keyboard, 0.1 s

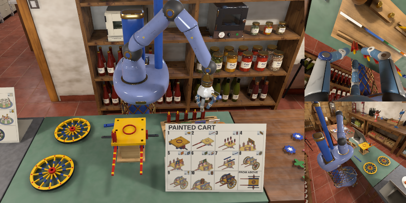R 272 829 1048, 0 100 0, -99 0 -12, 34, tips 0 -25 147, 22 13 146, -21 12 147. Base. Camera 937, -1 60 80, 100 2 0

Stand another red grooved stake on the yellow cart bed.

> f8 x1
